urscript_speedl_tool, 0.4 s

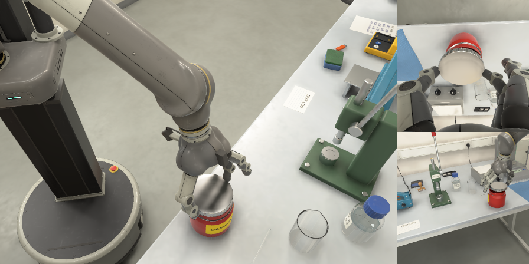R 31 621 363, 19 97 -15, 65 -1 76, 97, tips 0 -65 176, 30 94 176, 0 55 178, -30 94 176. Camera 768, 0 75 66, 100 0 0

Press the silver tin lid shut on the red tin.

speedl(in_tool([0.000, 0.005, 0.003, 0.00, 0.00, 0.00]), a=5)
rq_move(118)
set_thumb([0.000, 0.000, 0.000])
set_index([0.000, 0.000, 0.000])
set_middle([0.000, 0.000, 0.000])
set_ring([0.000, 0.000, 0.000])
